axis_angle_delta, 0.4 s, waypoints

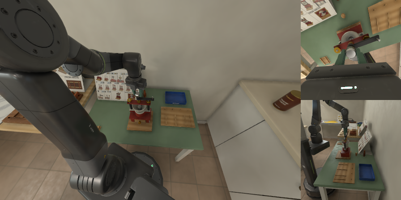R 149 -413 306, 0 0 -100, -99 -15 0, 33. Base. Head -61 50. Camera -133 -69 776, 31 -56 -77, -88 -48 0

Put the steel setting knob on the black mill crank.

position: -0.1 -0.3 -0.2; rotation: 0.69 -0.73 0.02 0.1; gripper: 0.0
base: 0.0 0.0 0.0
